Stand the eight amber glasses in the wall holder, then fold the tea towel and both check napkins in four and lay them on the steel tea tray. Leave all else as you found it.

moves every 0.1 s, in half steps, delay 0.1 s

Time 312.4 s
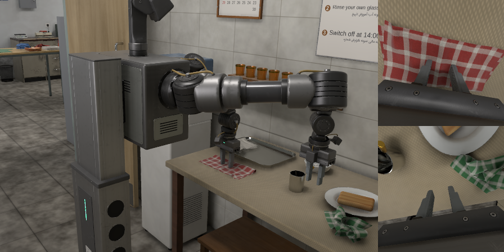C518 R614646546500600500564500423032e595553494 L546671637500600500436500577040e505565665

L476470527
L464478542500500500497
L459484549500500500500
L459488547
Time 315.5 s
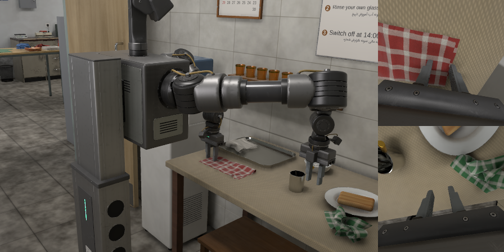C518 R613646546500600500564500423032e595553494 L531673656500600501436500577037e493564683

L500508498
L502510498498500500490
L503510496
L503510496500500502493
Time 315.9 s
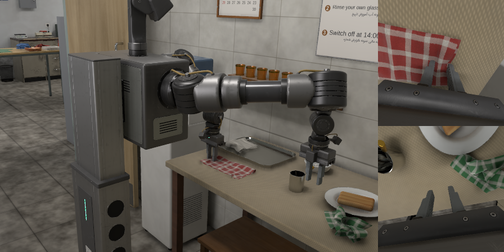C518 R613646546500600500564500423032e595553494 L531673655500600500436500577027e493564683

L503508494
L503508494500500500495
L505508493
L505508495498502500495
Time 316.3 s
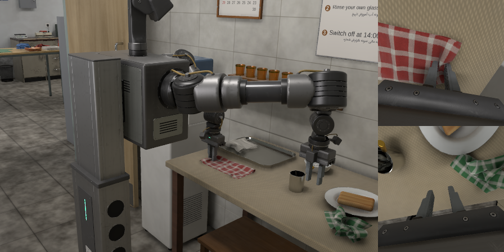C518 R613646546500600500564500423032e595553494 L531673655500600501436499577016e494564683

L503508494
L503508494500500500496
L505508493
L505508493498500500495
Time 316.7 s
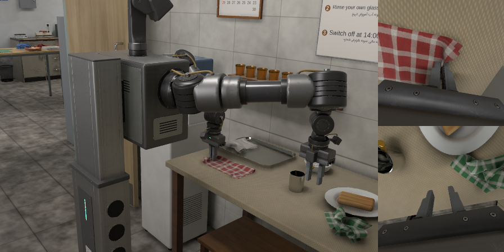C518 R613646546500600500564500423032e595553494 L532673654500600501436500577005e494565681

L503508492
L503508494
hold
hold
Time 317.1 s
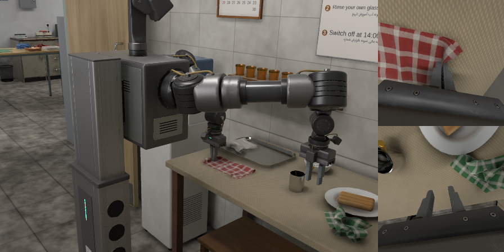C518 R613646546500600500564500423032e595553494 L533673653501600500436500577002e495565681

hold
L498510498
hold
L498510498500500502500
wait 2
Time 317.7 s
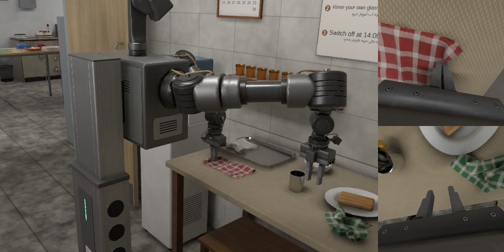C518 R613646546500600500564500423032e595553494 L533673653500600501436500577002e495565681

L503496496
L503488492
L507470491
L508454487
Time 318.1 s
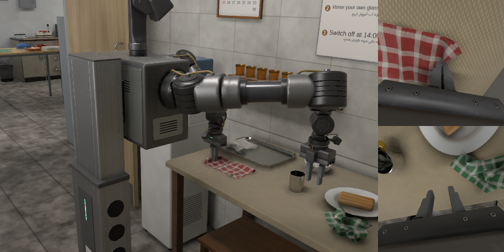C518 R614646546500600500564500423032e595553494 L534672652500600500436500577002e495563680

L510442485
L512438485
L514434486
L514434486498498500500
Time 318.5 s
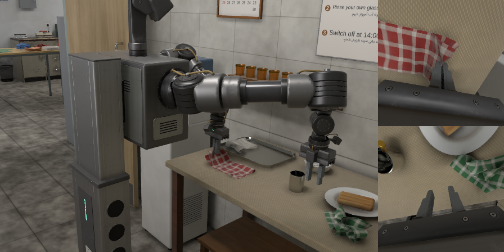C518 R613646546500600500564500423032e595553494 L536660649500600500436500577002e496554679

L514434484498492500500
L514432486500484500500
L516430486500480500500e502452482
L518430484500478500500e503452480
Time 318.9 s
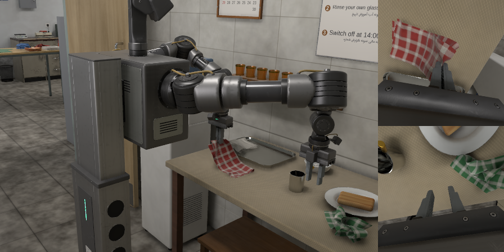C518 R613646546500600500564500423032e595553494 L539645646500600500431500572002e496545677

L518430484500476502500e500456482
L516432486500476502500e500460482
L518432488500476500500
L521436491500476500500
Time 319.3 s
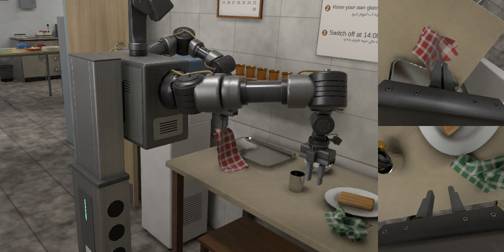C518 R613646546500600500564500423032e595553494 L543631643500600500420500559002e495535673

L521452497500476498500
L516470502500476498500
L512482504501476496500
L512486504501476496500
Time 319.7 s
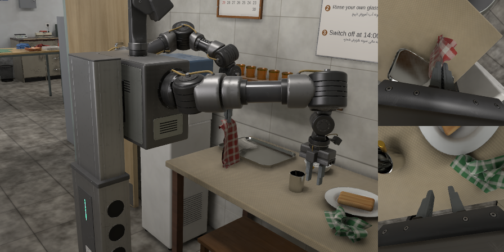C518 R613646546500600500564500423032e595553494 L547622642501600500410501544002e495532671

L509488505503476496500
L510490503503476496500
L512490504501476494500
L511490506501476494500
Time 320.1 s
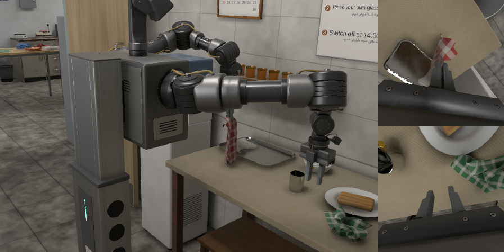C518 R613646546500600500564500423032e595553494 L549619643504600501405503530002e495532671

L511492510503476496500
L511492510503476496500e501486490
L513492508501476496500e500480488
L513492508501476496500e499484490
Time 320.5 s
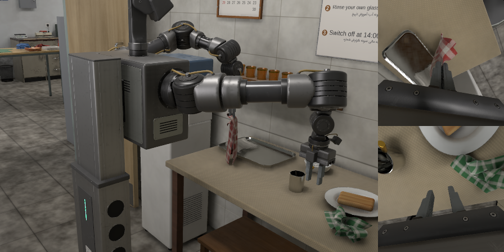C518 R613646546500600500564500423032e595553494 L552617645507600504401506511002e495530670

L513494508501476496500
L511494510503476494500
L511496510503476494500
L511494510501476496500
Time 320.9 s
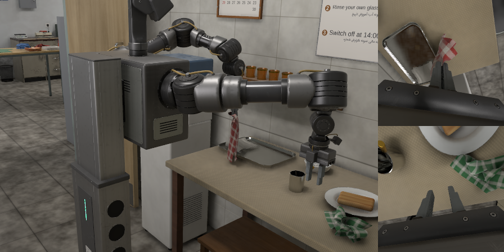C518 R613646546500600500564500423032e595553494 L554616646509599506401510494002e496529669

L513494508501476496500
L513496508501476496500
L515498512503478494500
L516498514501480494500
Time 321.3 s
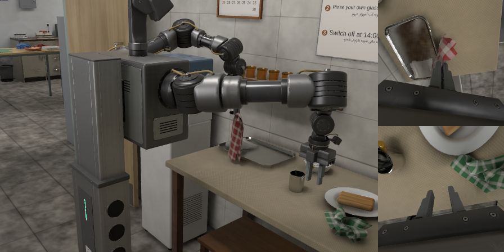C518 R613646546500600500564500423032e595553494 L557615648511599508403512479002e496530668

L518498515501480494500
L520498515501480494500
L520500515501482492500
L520500517501482492500
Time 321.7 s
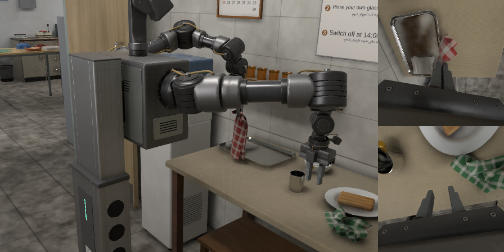C518 R613646546500600500564500423032e595553494 L561615651514599510408517464002e497531668

L520500519501480492500
L520502519501480492500
L520502519501480492500
L520502517501482494500
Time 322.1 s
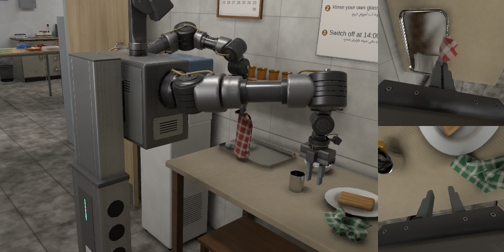C518 R613646546500600500564500423032e595553494 L566615655518598513415522451002e498533667

L520502517501482494500
L518502517501482494500
L515502512501486494500
L511500510501490496500
